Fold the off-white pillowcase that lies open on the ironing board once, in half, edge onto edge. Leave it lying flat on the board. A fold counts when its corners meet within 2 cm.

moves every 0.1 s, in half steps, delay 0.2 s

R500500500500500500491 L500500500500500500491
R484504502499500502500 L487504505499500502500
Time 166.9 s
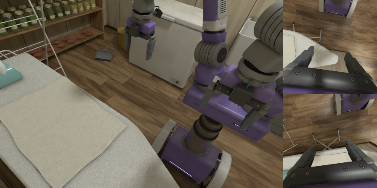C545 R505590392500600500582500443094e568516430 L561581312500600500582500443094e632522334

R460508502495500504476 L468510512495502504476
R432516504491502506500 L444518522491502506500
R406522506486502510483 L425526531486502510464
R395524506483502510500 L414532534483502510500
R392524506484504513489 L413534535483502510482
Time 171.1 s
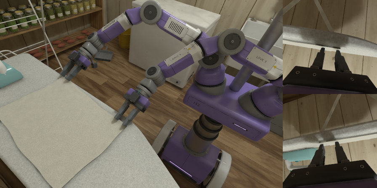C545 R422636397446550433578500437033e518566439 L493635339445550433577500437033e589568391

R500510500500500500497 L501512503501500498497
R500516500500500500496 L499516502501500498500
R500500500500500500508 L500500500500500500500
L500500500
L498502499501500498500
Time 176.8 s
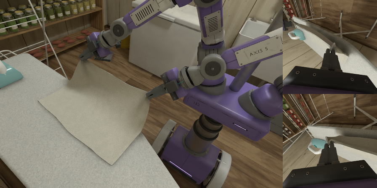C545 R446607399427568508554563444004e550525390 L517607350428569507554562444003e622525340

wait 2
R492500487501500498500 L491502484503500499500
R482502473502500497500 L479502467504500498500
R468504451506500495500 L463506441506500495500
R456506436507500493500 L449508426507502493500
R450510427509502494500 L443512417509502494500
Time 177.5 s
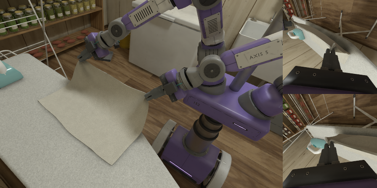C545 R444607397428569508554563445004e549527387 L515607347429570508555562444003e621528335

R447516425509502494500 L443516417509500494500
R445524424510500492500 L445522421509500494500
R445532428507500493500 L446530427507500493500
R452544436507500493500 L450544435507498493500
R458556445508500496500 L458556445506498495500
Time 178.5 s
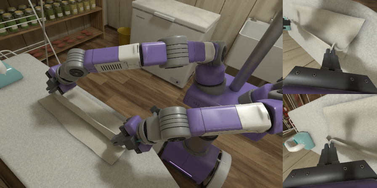C545 R421627364438576520562563454004e531569361 L491627313438576520562563453003e601572313

Re498506499
hold
L499500502501500498500
hold
L500500500
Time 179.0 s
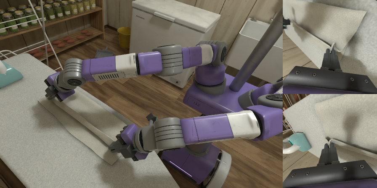C545 R420632363438576521562564454004e529575361 L490632311438576519563563454003e599577313

R500500500500500500536 L500498500500500500537
hold
L500500500
hold
hold
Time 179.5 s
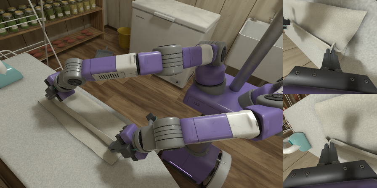C545 R420632363438576520562564454004e529575361 L489631311439576520563562454009e598577314

hold
hold
hold
hold
hold
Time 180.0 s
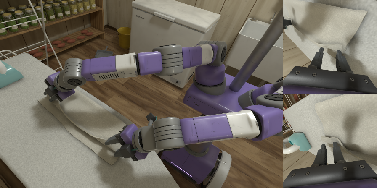C545 R420632363438576520562564454029e529575361 L489632311439576520563563454040e598577314

R500498500 L500498500
R496488495498498499500 L498488496499498502500
R494472491497498501500 L494472491496498502500
R492448490495496504500 L492448490495496504500
R496426492495494504500 L495426494495494504500
R509416508495494504500 L507416507495494504500
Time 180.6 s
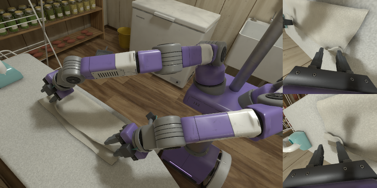C545 R419629362438576519563563454040e529573362 L489629310438576518563562454040e598576314

R521418526495494504500 L520418528495496504500e533430494
R529426539495496504500 L531426540495496504500
R533438544e539430510 L534436542
R529456536499498502500e530448509 L527454538499498502500
R519472525e520464509 L519472525
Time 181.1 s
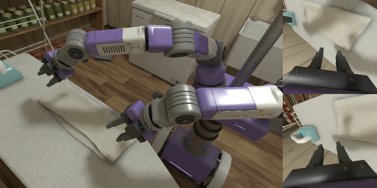C545 R422608366434574512562563454040e535556365 L492608314434574512563563454040e605559314

R508486513e508484506 L508488513
Re502498501
hold
hold
hold
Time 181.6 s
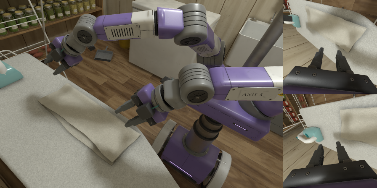C545 R426601372433574511562563454040e540547367 L496601320434574511563563454040e610551316

hold
hold
hold
hold
hold
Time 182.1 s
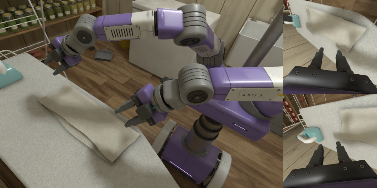C545 R426601371433574511562563454040e540548366 L496601320434574511563563454040e610551316

hold
hold
hold
hold
hold
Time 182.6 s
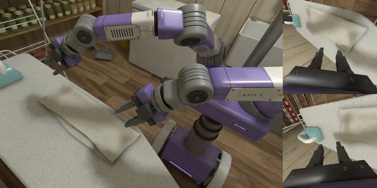C545 R426601371433574511562563454040e540548366 L496601320434574511563563454040e610551316

done
